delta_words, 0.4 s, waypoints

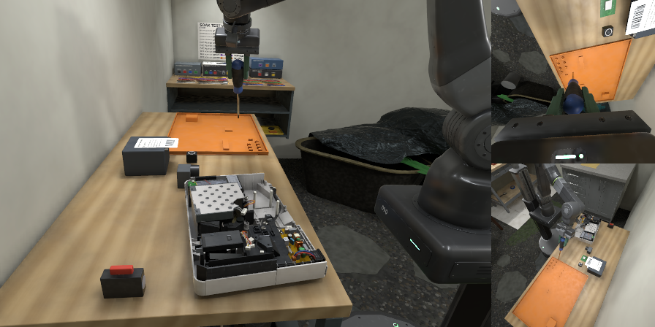R -16 112 859, 3 90 44, -100 2 2, 33. Camera 379, 2 41 91, 100 -5 0

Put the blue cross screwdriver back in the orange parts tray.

R right 10 down 47 away 147 tipaway 17 cw 2 tipleft 1 close 33
